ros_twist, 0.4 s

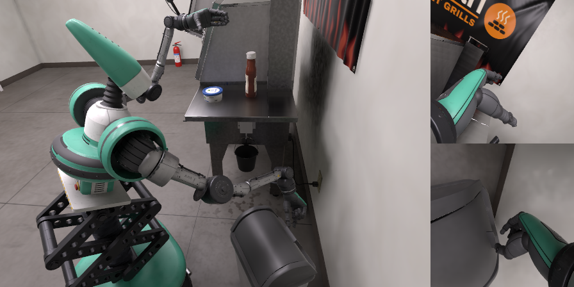R 595 -460 477, -58 -53 -62, 76 -8 -65, 13, tips 15 28 124, 15 68 125, 6 43 73, -9 40 65, -21 39 59. L 611 26 1209, -13 -97 -19, -93 19 -31, 96, tips 15 12 123, 21 -106 124, 4 -106 125, -13 -107 122, -28 -104 102. Camera -41 -890 1386, 46 69 -55, 80 -59 -7

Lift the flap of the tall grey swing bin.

right_twist: {linear: {x: -0.034, y: -0.009, z: -0.039}, angular: {x: -0.03, y: 0.04, z: -0.08}}
right_gripper: {position: 0.011}
right_thumb: {thumb_x: 0.001, thumb_y: 0.006, thumb_z: 0.001}
right_index: {index_x: 0.001, index_y: -0.008, index_z: 0.001}
right_middle: {middle_x: 0.000, middle_y: 0.000, middle_z: 0.003}
right_ring: {ring_x: 0.001, ring_y: 0.000, ring_z: 0.002}
right_little: {little_x: 0.000, little_y: 0.000, little_z: 0.002}
left_twist: {linear: {x: 0.000, y: 0.000, z: 0.000}, angular: {x: 0.00, y: 0.00, z: 0.00}}
left_gripper: {position: 0.096}
left_thumb: {thumb_x: 0.000, thumb_y: 0.000, thumb_z: 0.000}
left_index: {index_x: 0.000, index_y: 0.000, index_z: 0.000}
left_middle: {middle_x: 0.000, middle_y: 0.000, middle_z: 0.000}
left_ring: {ring_x: 0.000, ring_y: 0.000, ring_z: 0.000}
left_little: {little_x: 0.000, little_y: 0.000, little_z: 0.000}
